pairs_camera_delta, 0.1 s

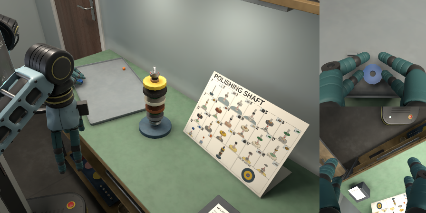R -210 94 636, 0 80 60, -20 -59 78, 112, tips 19 -66 131, 19 66 131, -19 66 131, -19 -66 131. L -450 -159 1505, 64 38 67, 44 54 -72, 13, tips 19 16 128, 19 -12 127, -19 -23 130, -19 23 130. Base. Camera 812, 0 -80 -60

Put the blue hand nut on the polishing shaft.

R: position x=+0 y=+0 z=+0 rotation rx=-0.1 ry=+0.0 rz=+0.0 | L: position x=+0 y=-10 z=-7 rotation rx=+0.0 ry=+0.0 rz=+0.0 grip=-7 thumb thumb_x=+0 thumb_y=-3 thumb_z=-1 index index_x=+0 index_y=+4 index_z=-1 middle middle_x=+0 middle_y=+14 middle_z=-4 ring ring_x=+0 ring_y=-15 ring_z=-4 | base forward=+0 left=+0 turn_left=+0.0
